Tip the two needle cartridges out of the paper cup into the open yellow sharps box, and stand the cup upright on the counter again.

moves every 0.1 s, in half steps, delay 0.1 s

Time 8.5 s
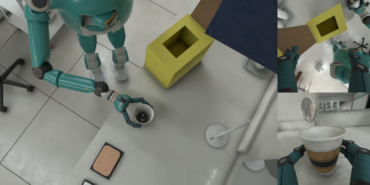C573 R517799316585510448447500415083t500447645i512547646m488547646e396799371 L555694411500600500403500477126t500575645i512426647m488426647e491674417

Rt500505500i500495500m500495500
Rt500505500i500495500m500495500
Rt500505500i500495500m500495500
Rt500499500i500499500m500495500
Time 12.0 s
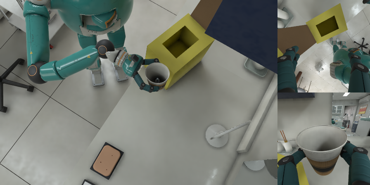C573 R529731340588510453454493412060t500458646i512536646m488534646e412753351 L555694411500600500403500477126t500575645i512426647m488426647e491674417

R531492556482496510500
R531498556482496510500
R533502555482496510500
R530502552484496508500e539480507
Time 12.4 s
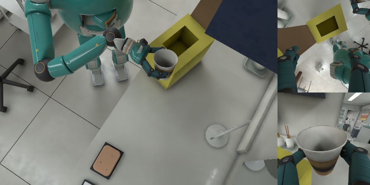C573 R536730352588510454457478412060t500458646i512536646m488534646e421748352 L555694411500600500403500477126t500575645i512426647m488426647e491674417

R528504549487498506500
R524506546491498504500
R522506543492498503500
R520504540495500503500e531488510
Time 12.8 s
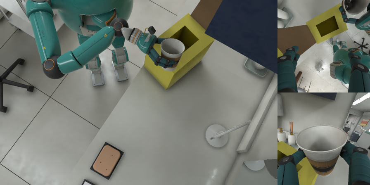C573 R542731363589510455460468414060t500458646i512536646m488534646e429746354 L555694411500600500403500477126t500575645i512426647m488426647e491674417

R515502533497500502500
R512502525
R510502515
R508500509
